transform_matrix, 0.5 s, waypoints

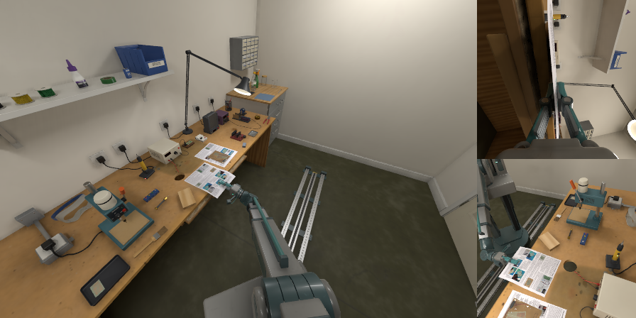R 730 31 8, 74 65 17, -13 -11 98, 1. Base. Camera 35 143 816, 72 -24 -66, -32 -95 0
matrix: -0.656 -0.132 0.743 0.730 0.755 -0.111 0.646 0.031 -0.003 0.985 0.173 0.008; gripper: 0.001
base: 0.000 0.000 0.000

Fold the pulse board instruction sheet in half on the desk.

matrix: -0.655 0.178 0.735 0.726 0.756 0.154 0.636 0.028 0.000 0.972 -0.236 0.056; gripper: 0.000
